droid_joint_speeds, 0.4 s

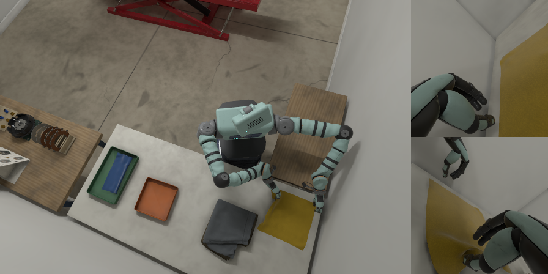R joints 110 14 -98 104 54 -88 137, 459 166 56, 31 14 -94, 86 39 34, 26, tips 13 20 104, 18 59 105, 4 58 105. L joints 72 97 -82 116 31 -39 99, 556 387 57, 31 1 -95, -95 -3 -31, 18, tips 13 -24 105, 18 -55 105, 3 -55 105. Torso joints 173. Base. Camera 631 -132 1580, -36 -7 -93, 5 99 -10

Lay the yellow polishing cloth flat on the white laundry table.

[-0.01, -0.01, 0.00, -0.01, -0.01, 0.00, 0.00, 0.68, 0.000, 0.000, 0.000, 0.000, 0.000, 0.000, 0.000, 0.000, 0.000, -0.01, -0.01, 0.00, -0.01, -0.02, 0.01, 0.01, 0.77, 0.000, 0.000, 0.000, 0.000, 0.000, 0.000, 0.000, 0.000, 0.000, 0.000, 0.000, 0.000, 0.000]
